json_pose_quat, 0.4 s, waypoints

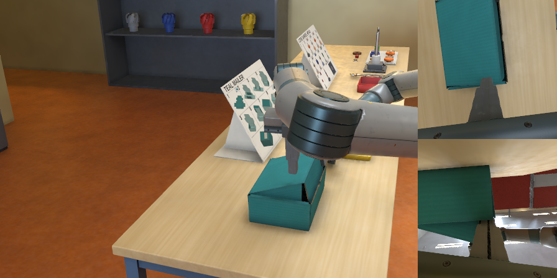R 464 -62 882, 2 100 0, -98 2 22, 2. L 505 149 954, 0 -20 -98, -100 -2 0, 0. Base. Camera 282 1271 1511, 35 -86 -38, -93 -35 -5
{"right": {"position": [0.464, -0.062, 0.882], "rotation": [0.450, -0.434, 0.556, 0.548], "gripper": 0.002}, "left": {"position": [0.505, 0.149, 0.954], "rotation": [0.072, 0.710, -0.697, 0.072], "gripper": 0.000}, "base": [0.000, 0.000, 0.000]}

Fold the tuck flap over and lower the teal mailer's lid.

{"right": {"position": [0.465, -0.063, 0.881], "rotation": [0.450, -0.436, 0.559, 0.543], "gripper": 0.000}, "left": {"position": [0.499, 0.101, 0.944], "rotation": [0.039, 0.712, -0.700, 0.039]}}
